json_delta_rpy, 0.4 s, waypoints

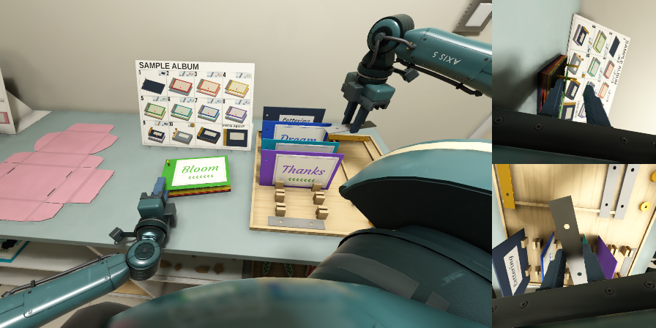R 301 -547 190, 0 0 -100, -93 38 -1, 27. L 524 -68 52, 88 -46 -9, 5 -10 99, 31. Base. Head -36 44. Camera 96 -48 486, 58 -42 -70, -59 -81 0

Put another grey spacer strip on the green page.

{"right": {"position": {"x": 63.7, "y": 98.7, "z": 3.1}, "rotation": {"roll": 0.4, "pitch": 0.0, "yaw": 21.5}, "grip": 0.15}, "left": {"position": {"x": -46.9, "y": 41.4, "z": 24.5}, "grip": 0.25}, "base": {"forward": -0.2, "left": -0.1, "turn_left": 0.0}}
